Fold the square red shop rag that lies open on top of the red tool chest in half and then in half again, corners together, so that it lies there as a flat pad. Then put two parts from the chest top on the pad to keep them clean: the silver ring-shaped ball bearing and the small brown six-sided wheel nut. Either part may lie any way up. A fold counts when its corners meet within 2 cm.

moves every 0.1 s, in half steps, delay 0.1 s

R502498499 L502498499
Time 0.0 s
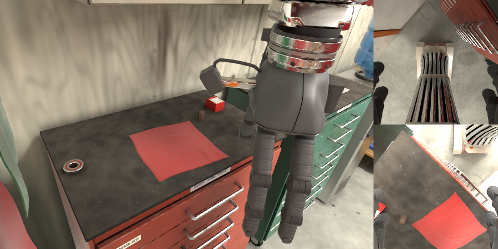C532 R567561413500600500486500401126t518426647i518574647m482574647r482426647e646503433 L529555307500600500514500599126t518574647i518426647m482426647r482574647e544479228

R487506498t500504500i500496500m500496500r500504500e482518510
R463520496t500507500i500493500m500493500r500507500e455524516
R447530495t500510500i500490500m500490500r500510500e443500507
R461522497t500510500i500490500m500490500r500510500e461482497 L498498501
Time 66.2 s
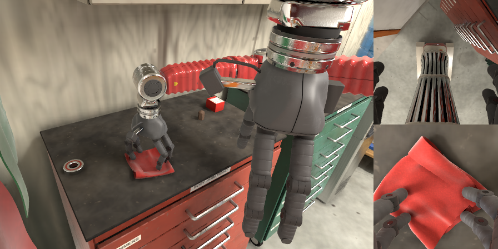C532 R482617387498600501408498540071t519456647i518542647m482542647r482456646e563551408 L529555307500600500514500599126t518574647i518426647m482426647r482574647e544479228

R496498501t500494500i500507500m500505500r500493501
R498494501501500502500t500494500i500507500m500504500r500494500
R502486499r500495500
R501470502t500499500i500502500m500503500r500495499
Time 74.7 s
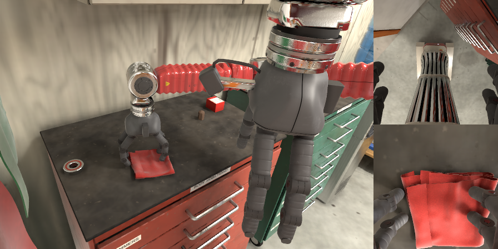C532 R478616388499600500595501530083t519452647i518551647m482551646r482453647e560555403 L529555307500600500514500599126t518574647i518426647m482426647r482574647e544479228

R499448498499500498500i500499500m500498500
R502448499501500497500i500498500
R502464499i500498500
hold
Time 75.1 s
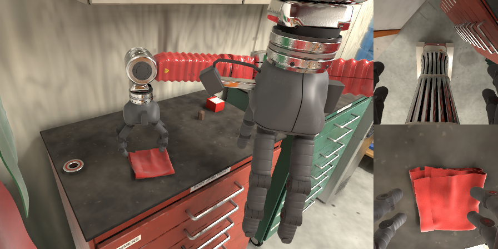C532 R478607388500600500595500530085t519450647i518551647m482551646r482450647e559550403 L529555307500600500514500599126t518574647i518426647m482426647r482574647e544479228

hold
hold
R484496502505476507500
R466496501510452511500
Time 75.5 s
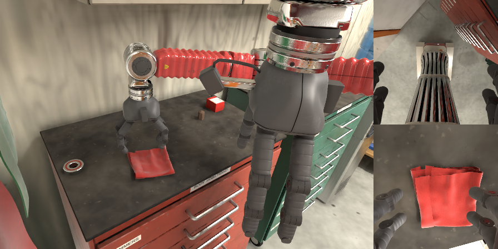C532 R478605388500600500595500530084t519450647i518550646m482550646r482450647e559550403 L529555307500600500514500599126t518574647i518426647m482426647r482574647e544479228

R460494499514442514500
R460494499514438516500
R461494503514438516500
R461494503512438517500
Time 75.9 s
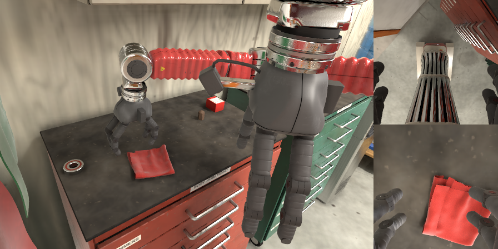C532 R469605388489599506577504564084t519450647i518550646m482550646r482450647e557548400 L529555307500600500514500599126t518574647i518426647m482426647r482574647e544479228

R460494501512440517500
R460496501512440517500
R460496501512440517500
R463496503514442514500
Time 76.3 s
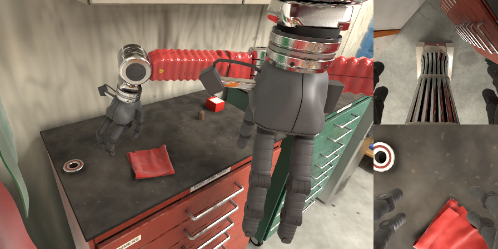C532 R460605389475596507541504591084t519450647i518550646m482550646r482450647e556548399 L529555307500600500514500599126t518574647i518426647m482426647r482574647e544479228

R477496502508464510500
hold
R503496501501498502500
hold
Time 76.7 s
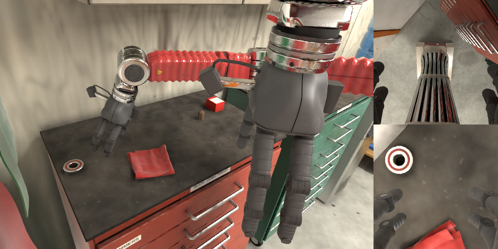C532 R454604389466594505514500599084t519450647i518550646m482550646r482450647e556548399 L529555307500600500514500599126t518574647i518426647m482426647r482574647e544479228

R504496501500502500500t500501500i500498500m500498500r500502500
R517498500495516498500t500505500i500494500m500494500r500505500
R535498503492530494500t500508500i500491500m500491500r500509500
R544500506490536491500t500510500i500489500m500489500r500511500
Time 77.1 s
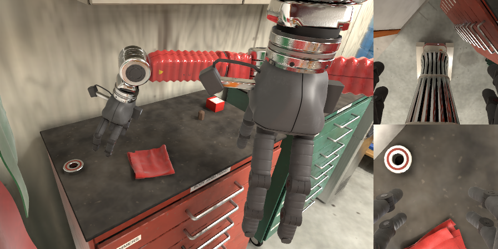C532 R456604389467594505519501598081t519452647i518549646m482549646r482452647e557548400 L529555307500600500514500599126t518574647i518426647m482426647r482574647e544479228

R545500507490538491500t500508500i500488500m500489500r500512500
R544500506490538491500t500506500i500488500m500488500r500512500
R544500504490538491500t500507500i500488500m500488500r500512500
R544500504489538493500t500509500i500488500m500488500r500512500
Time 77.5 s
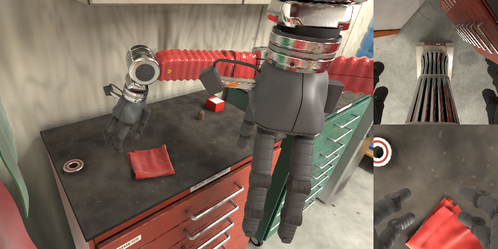C532 R465605390474596507545506589058t519462647i518535646m482536646r482465647e560549405 L529555307500600500514500599126t518574647i518426647m482426647r482574647e544479228

R546500505489538493500t500510500i500488500m500488500r500512500
R545500507490536491500t500511500i500488500m500488500r500512500
R544500506490536491500t500511500i500495500m500495500r500505500
R542500504488538491500t500510500i500495500m500495500r500505500
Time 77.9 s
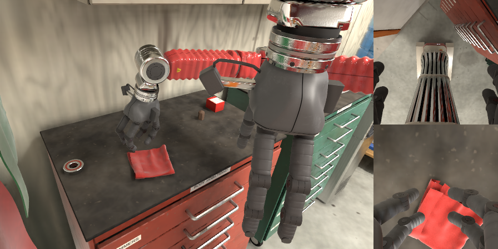C532 R474606392481598505568509573033t519473647i518522646m482522647r482478647e565550410 L529555307500600500514500599126t518574647i518426647m482426647r482574647e544479228

R544500506488538491500t500505500m500497500e519512519
R545500507490538491500t500502499i500496499m500496499r500504499e524512519
R544500506491536493500t500507497i500488496m500487496r500513496e522510520
R544500506490538491500t500502499i500498499m500498499r500503499
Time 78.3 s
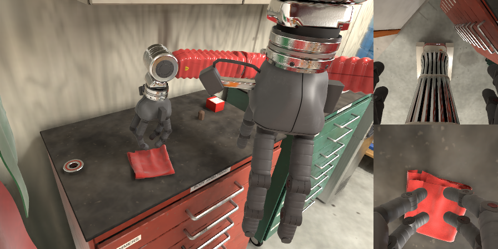C532 R483606393488599502585509551019t519482647i518517646m482517646r482483647e569552414 L529555307500600500514500599126t518574647i518426647m482426647r482574647e544479228

R540500505491534493500t500506499i500494498m500493498r500507498
R526500501494522496500t500497502i500506502m500506502r500494502
R511498500
Ri500505502
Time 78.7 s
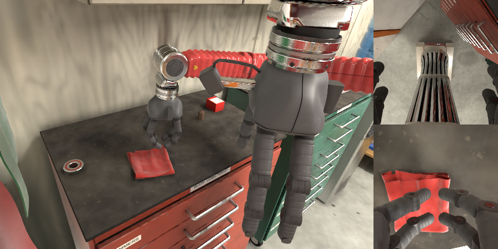C532 R491607394493600499595507530009t519487645i518511644m482511645r482490645e574553418 L529555307500600500514500599126t518574647i518426647m482426647r482574647e544479228

Rt500501500i500500501m500500501r500499501
Rt500503499i500497499m500497499r500504499
Rt500507497i500490496m500490496r500510496
Rt500501500i500499500m500499500r500501500
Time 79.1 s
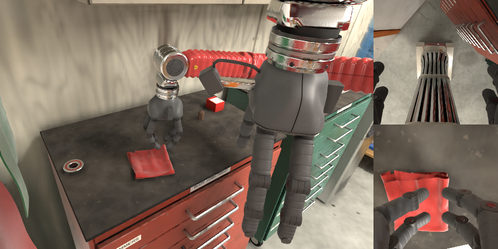C532 R491607394493600498595507529014t519485646i518515646m482515646r482485646e574553418 L529555307500600500514500599126t518574647i518426647m482426647r482574647e544479228

Rt500503500i500495499m500495499r500504499
Rt500497502i500504503m500505503r500495503
Rr500496501
hold
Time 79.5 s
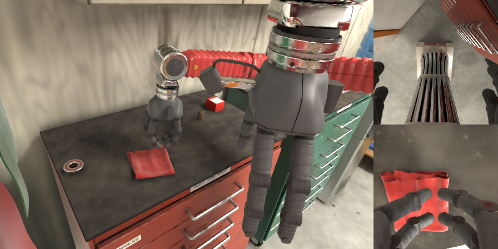C532 R491607394493600498595507529007t519488646i518510645m482510645r482490645e574553418 L529555307500600500514500599126t518574647i518426647m482426647r482574647e544479228

Ri500502500m500502500
R502500499t500499500i500502500m500501500r500498500
R500510500499500498500t500498500i500503500m500502500r500498500
R497520499i500502500
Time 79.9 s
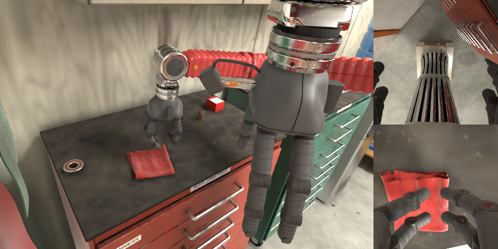C532 R491607393493600498595507529013t519486647i518514647m482514647r482486646e574553418 L529555307500600500514500599126t518574647i518426647m482426647r482574647e544479228

R497522499
R500520500
R502518499501500502500
R502518499499500504500
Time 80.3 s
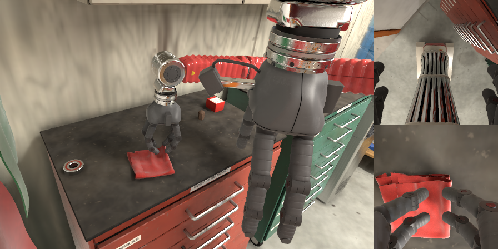C532 R490612393494600498595506529016t519484647i518516647m482516647r482484646e573555417 L529555307500600500514500599126t518574647i518426647m482426647r482574647e544479228

R500514500
R500512500499500504500
R499512498
R499512498500500500500t500498500i500502500m500502500r500498500
